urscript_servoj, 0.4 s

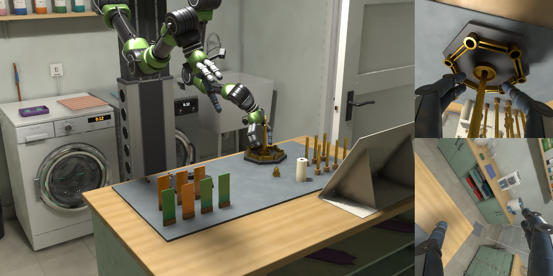R joints 2 51 73 15 -107 23, 845 -225 1294, 80 -4 -59, 53 -42 74, 126, tips 0 -75 146, 12 74 147, -12 74 147. L joints 3 -21 111 -38 -70 -69, 429 291 924, 47 -5 -88, -8 99 -10, 62, tips 0 41 145, 12 -39 147, -12 -39 146. Torso joints 787. Base. Camera 1845 -883 1573, -80 50 -32, 54 84 -2
servoj([0.0396, 0.8853, 1.2772, 0.2625, -1.8699, 0.4006]) # right
rq_move(0) # right
set_thumb([0.000, -0.075, 0.146]) # right
set_index([0.012, 0.074, 0.147]) # right
set_middle([-0.012, 0.074, 0.147]) # right
servoj([0.0442, -0.3606, 1.9359, -0.6713, -1.2280, -1.2109]) # left
rq_move(129) # left
set_thumb([0.000, 0.041, 0.145]) # left
set_index([0.012, -0.039, 0.147]) # left
set_middle([-0.012, -0.039, 0.146]) # left
set_torso([0.787])
set_base([0.000, 0.000, 0.0000])

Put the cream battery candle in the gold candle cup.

servoj([0.0391, 0.8897, 1.2639, 0.2607, -1.8630, 0.3986]) # right
servoj([-0.0143, -0.1561, 2.0031, -0.6849, -1.6085, -1.4707]) # left
set_thumb([0.000, 0.040, 0.145]) # left
set_base([0.000, 0.000, 0.0002])
